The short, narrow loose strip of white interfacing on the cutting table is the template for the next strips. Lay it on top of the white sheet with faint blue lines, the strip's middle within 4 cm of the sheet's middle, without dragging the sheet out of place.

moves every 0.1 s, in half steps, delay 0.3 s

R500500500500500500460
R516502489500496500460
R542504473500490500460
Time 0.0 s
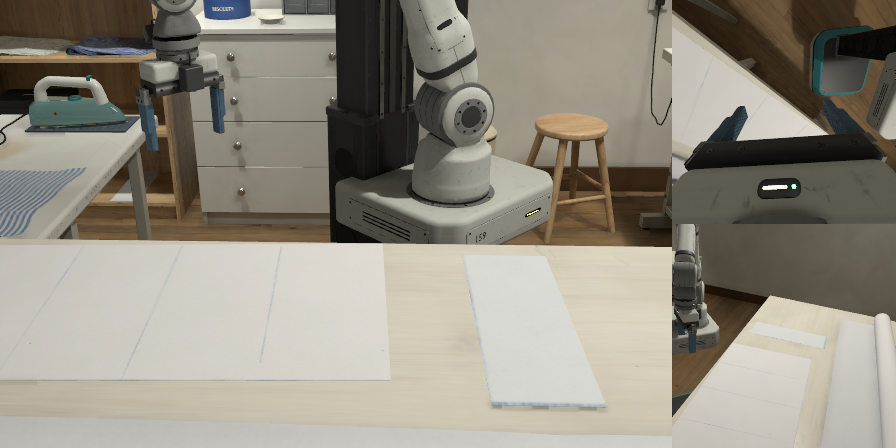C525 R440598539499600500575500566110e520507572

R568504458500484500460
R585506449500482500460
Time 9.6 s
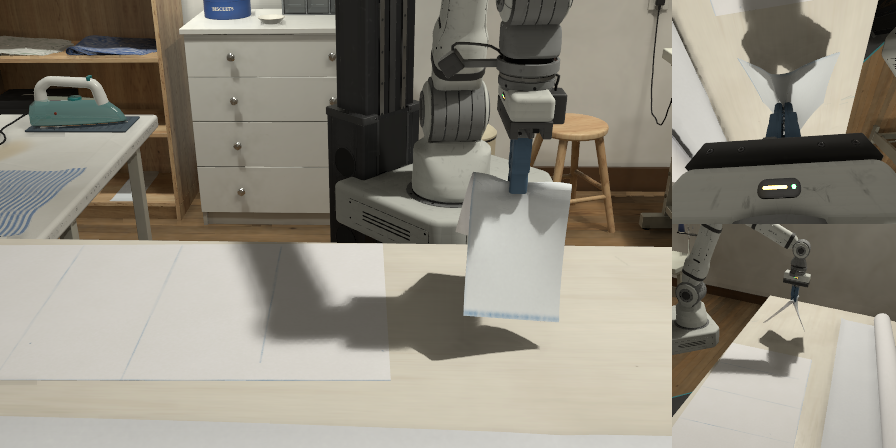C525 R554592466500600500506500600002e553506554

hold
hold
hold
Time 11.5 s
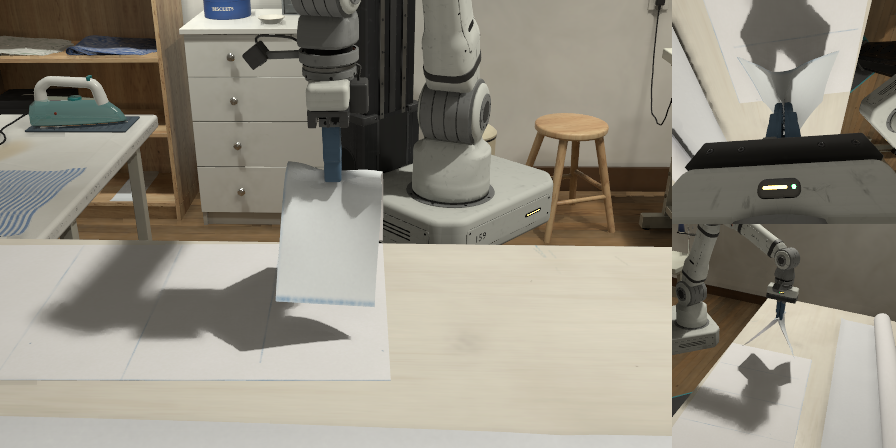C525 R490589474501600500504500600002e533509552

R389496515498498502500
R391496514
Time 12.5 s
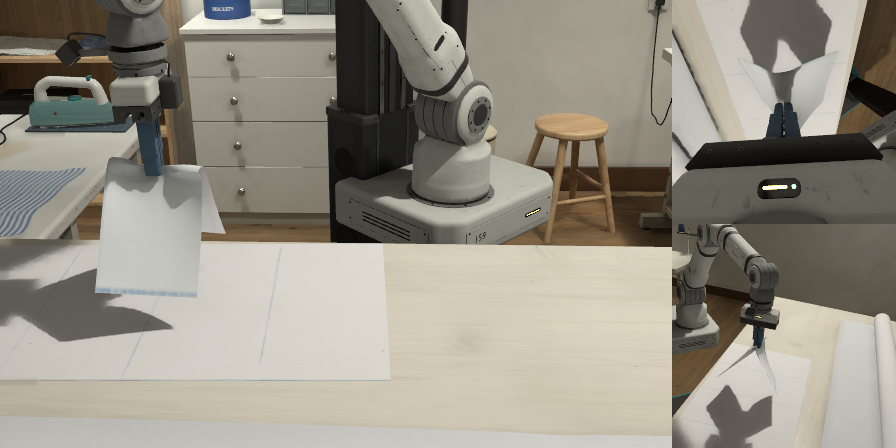C525 R438592480501600500503500600002e505524542

R500566500
R500568500
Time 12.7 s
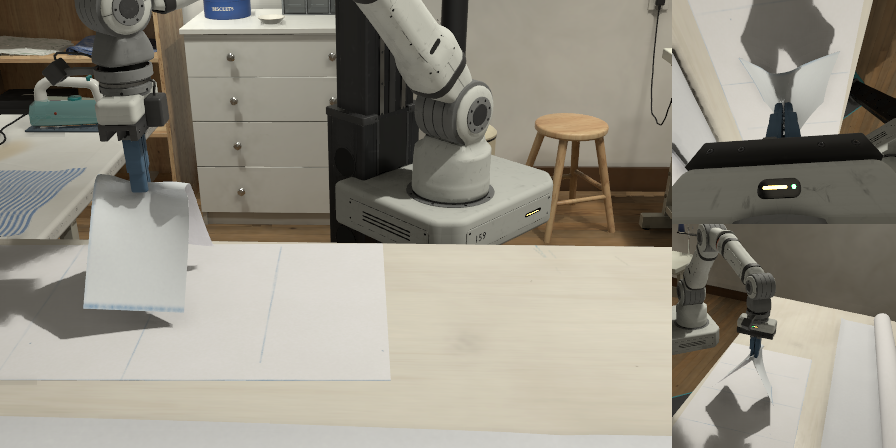C525 R435600480500600500503500600002e503526541

R500568500
R500566500
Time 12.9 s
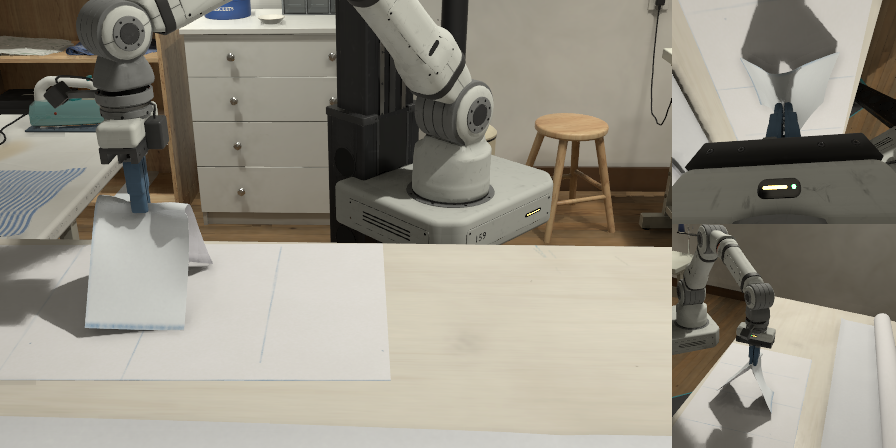C525 R435607480500600500503500600002e502527540

R500566500
R502568502
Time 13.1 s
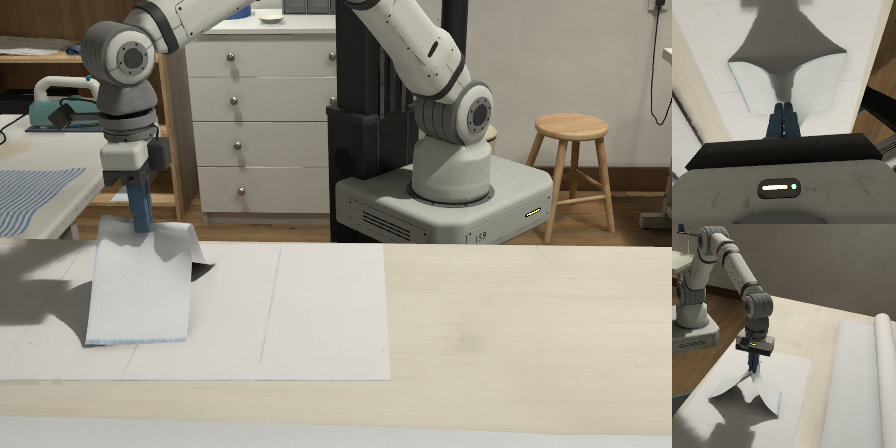C525 R435615480500600500503500600002e501529539

R500564500
R500554500
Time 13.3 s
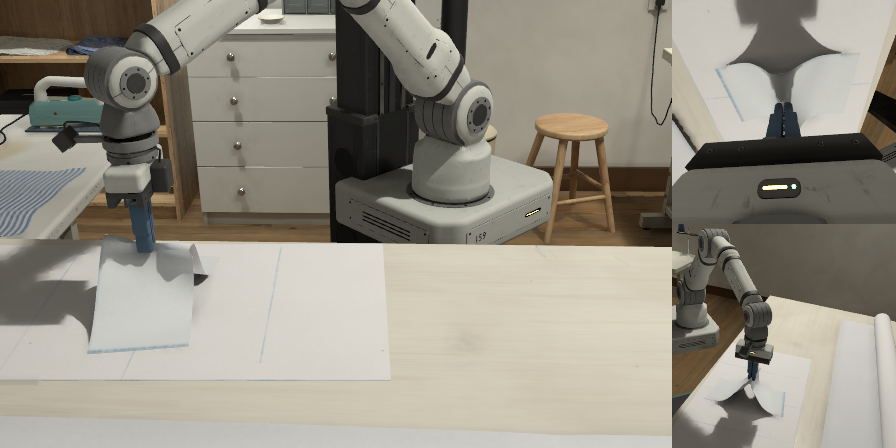C525 R435620480500600500503500600002e499531538

R500542500
R502524500
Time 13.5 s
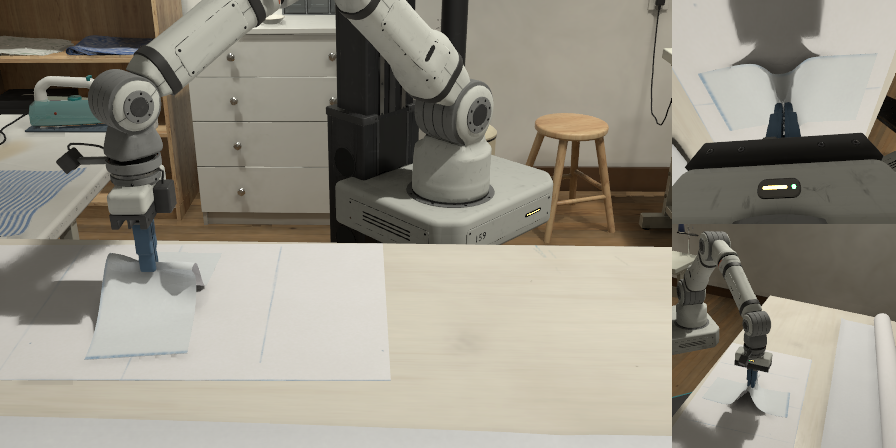C525 R435628481500600500503500600002e498533537

hold
R500500500
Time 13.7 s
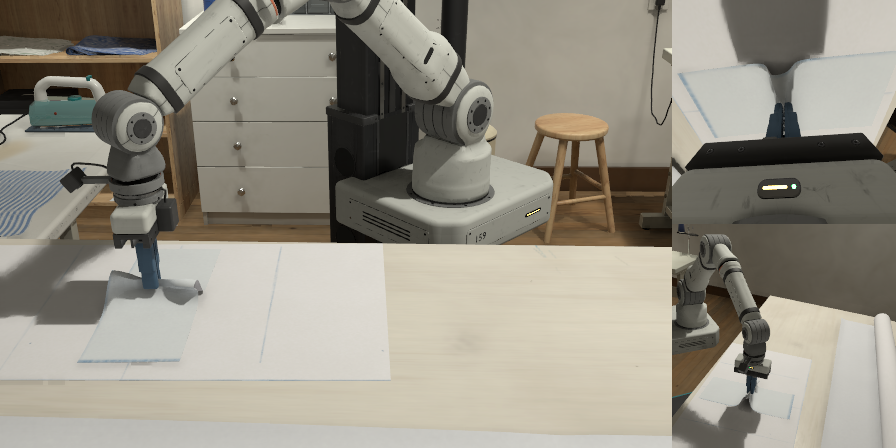C525 R435633480500600500503500600002e497534536

hold
R500498500500500500538
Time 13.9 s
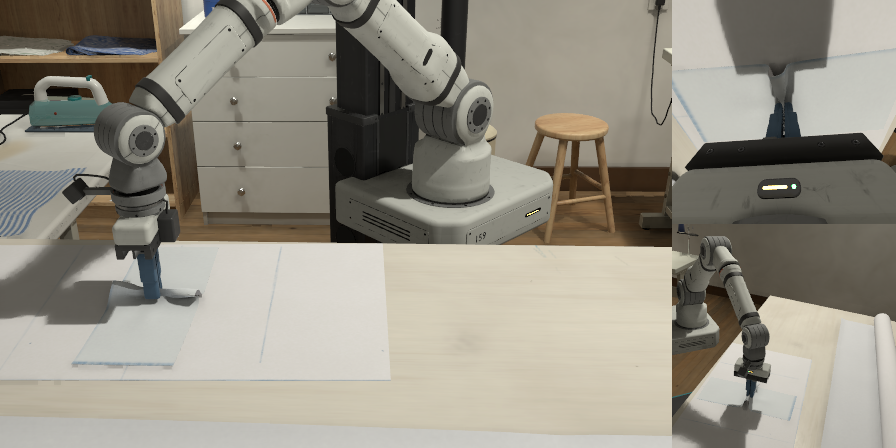C525 R435635480500600500503500600002e497535535

hold
R500500500
hold
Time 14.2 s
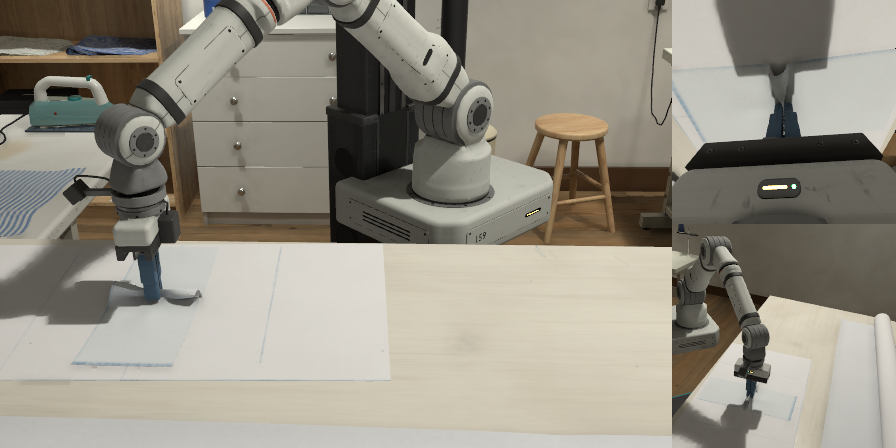C525 R435635480500600500503500600002e497535535

hold
hold
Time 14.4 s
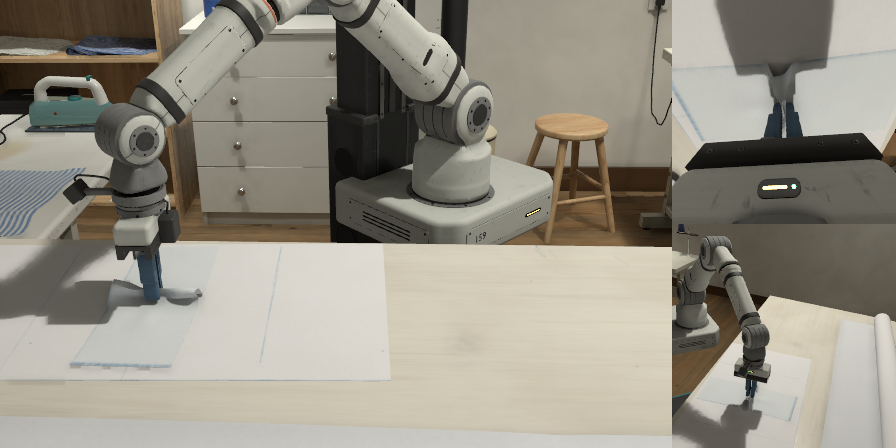C525 R435635480500600500503500600019e497535535

hold
hold
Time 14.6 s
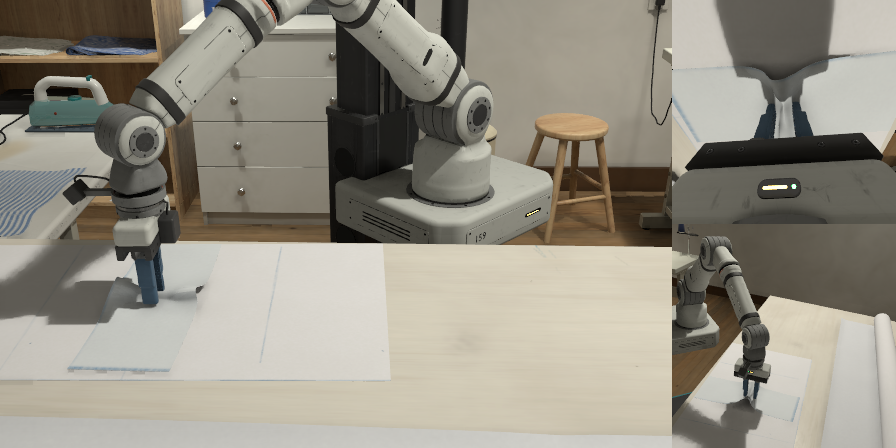C525 R435635480500600500503500600037e497535535

R500494500
R500470500
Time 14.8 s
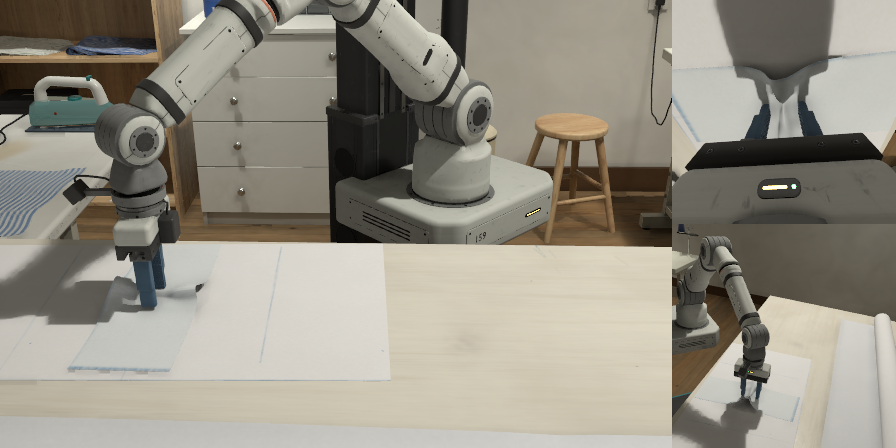C525 R435635480500600500503500600040e497535535

R500442502500500500540
R501416506500500500540
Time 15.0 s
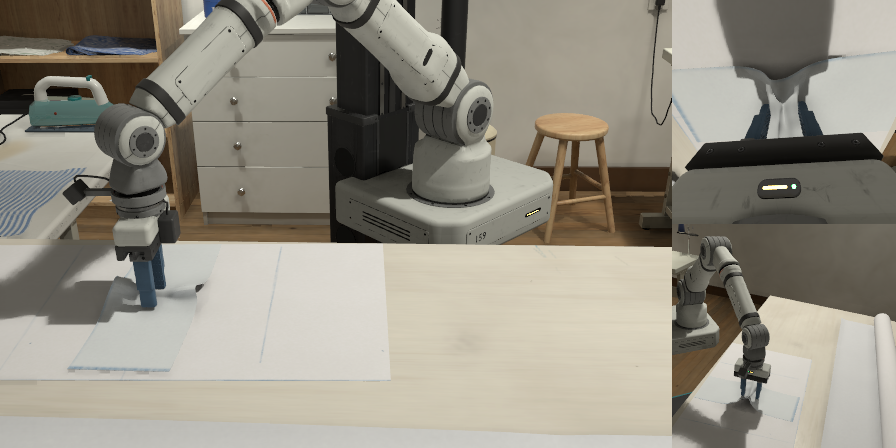C525 R435634480500600500503500600040e497535536

R500404512500500500540
R501402530500500500540
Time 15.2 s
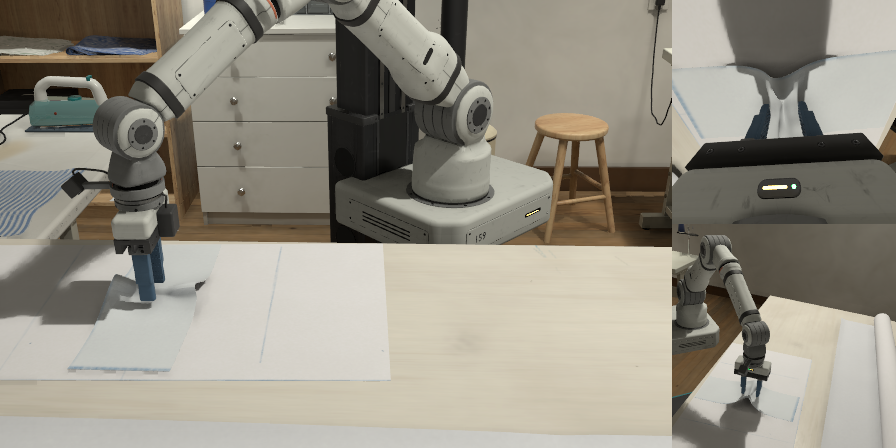C525 R435629481500600500503500600040e498532537

R502410548500500498540
R503420564500500498540
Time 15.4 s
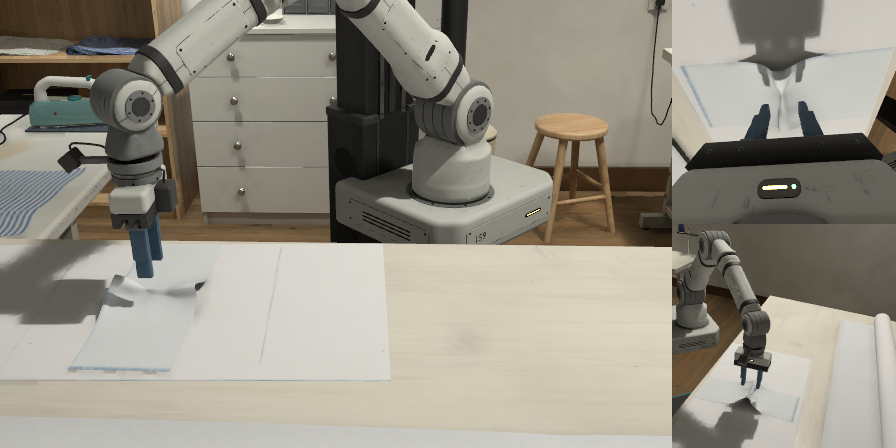C525 R435619482500600499503501600049e500529540

R502432571502500500540
R501444567502500500533
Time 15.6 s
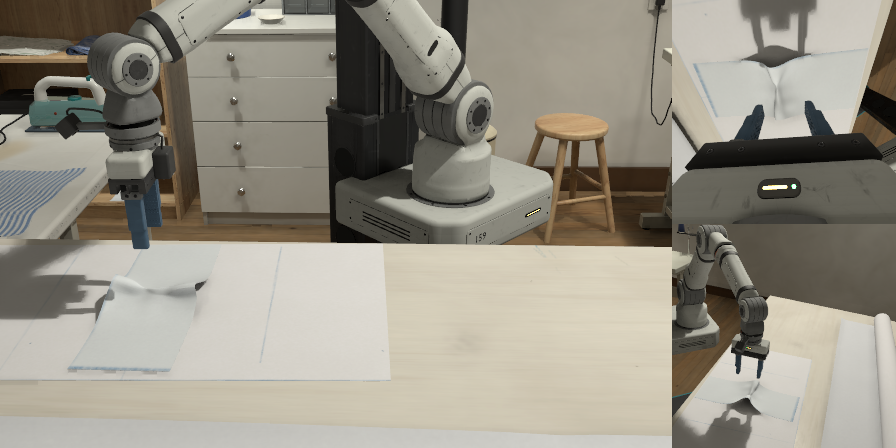C525 R436609487500600499503501600067e503524544

R502454559
R501464544
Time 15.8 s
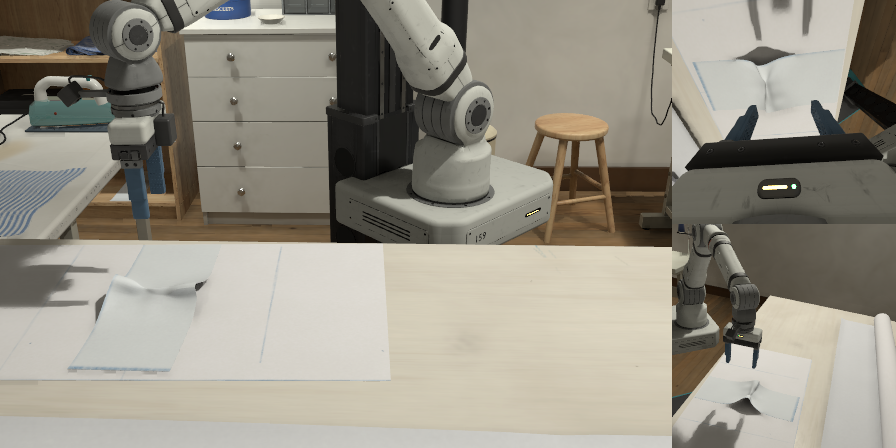C525 R436601494500600499503501600085e506520549

R502472534
R501484518
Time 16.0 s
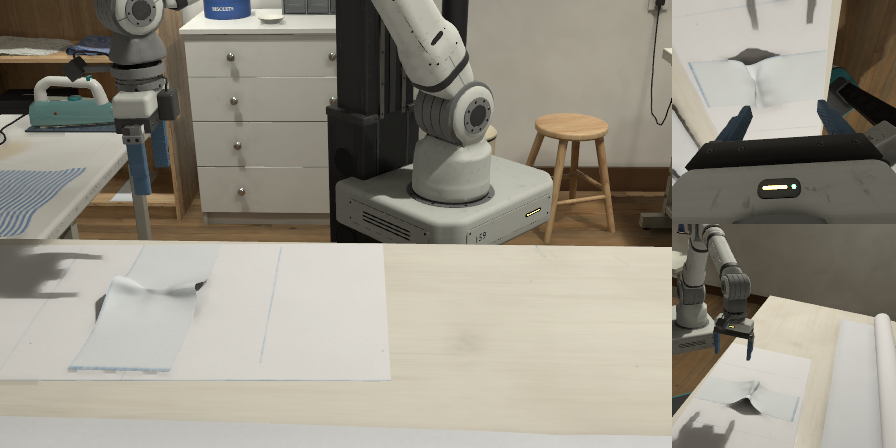C525 R436596501500600500503500600103e508517554

hold
hold
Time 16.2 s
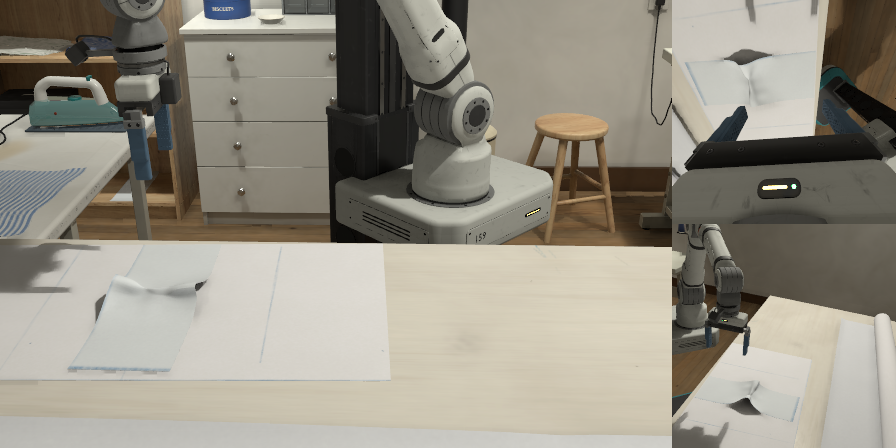C525 R436593505501600500503500600109e510515556

hold
R500500500
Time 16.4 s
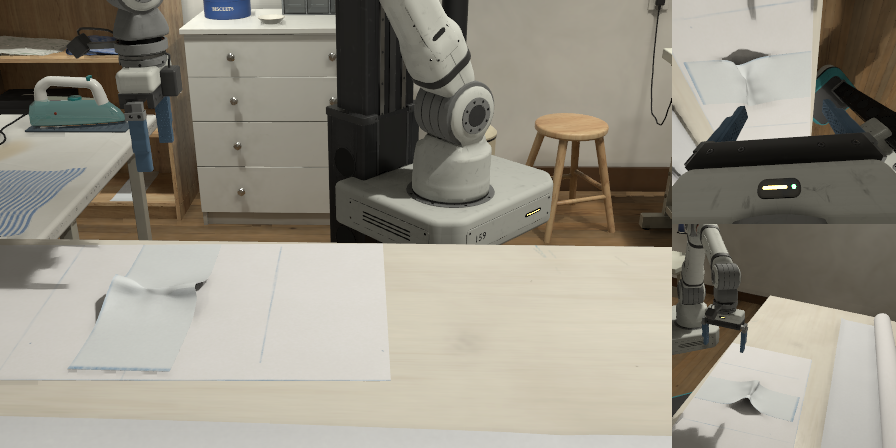C525 R436592506501600500503500600109e510515557

hold
hold
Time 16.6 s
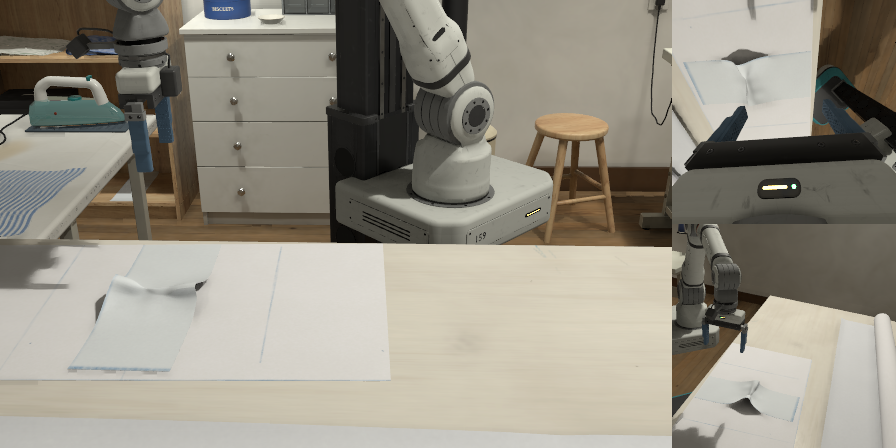C525 R436592505501600500503500600109e510515556

hold
hold
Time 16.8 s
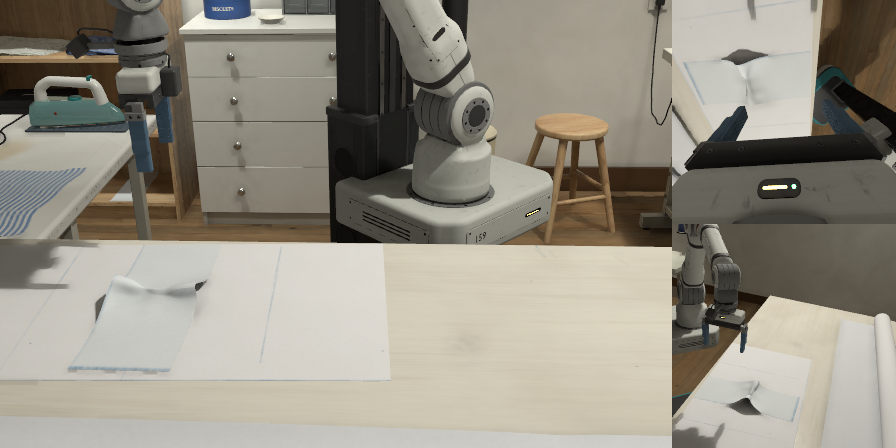C525 R436593505501600500503500600109e510515556

hold
hold
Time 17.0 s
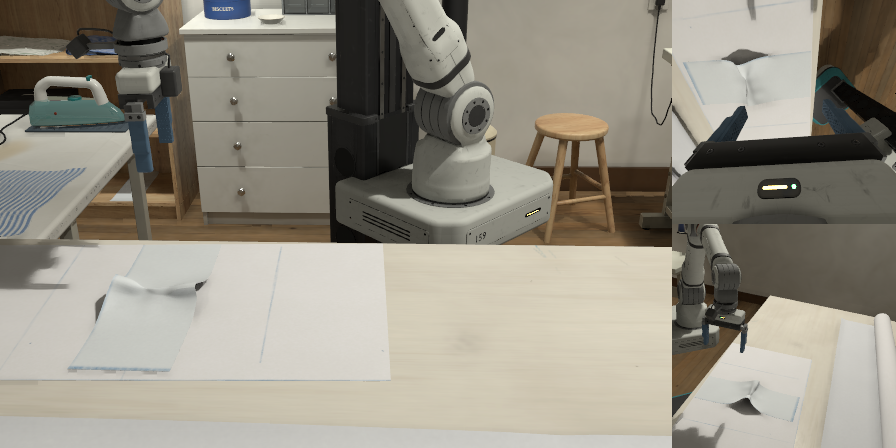C525 R436593505501600500503500600109e510515556

hold
hold
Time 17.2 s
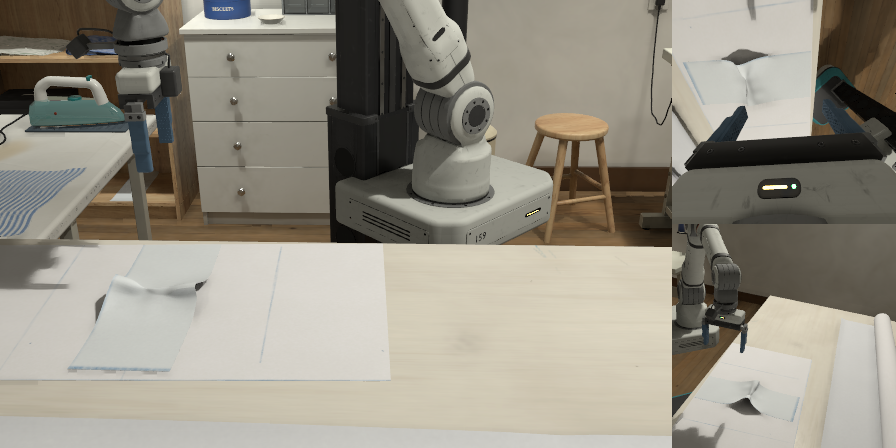C525 R436593505501600500503500600109e510515556

done
